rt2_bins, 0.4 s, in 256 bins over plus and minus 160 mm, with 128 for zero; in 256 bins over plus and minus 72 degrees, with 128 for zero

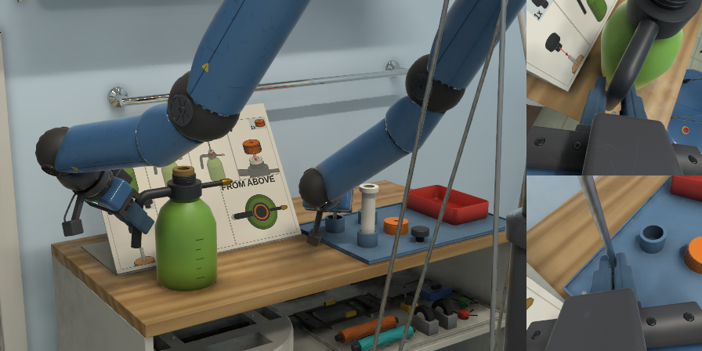R 610 -285 64, 56 -71 -43, -79 -62 0, 7. L 602 193 129, 15 -69 -71, -98 -18 -3, 22. Base. Camera -645 895 594, 76 -60 -26, -62 -78 -1

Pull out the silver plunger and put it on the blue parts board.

0 127 128 129 128 128 128 128 128 128 128 128 128 128 254 128 128 128
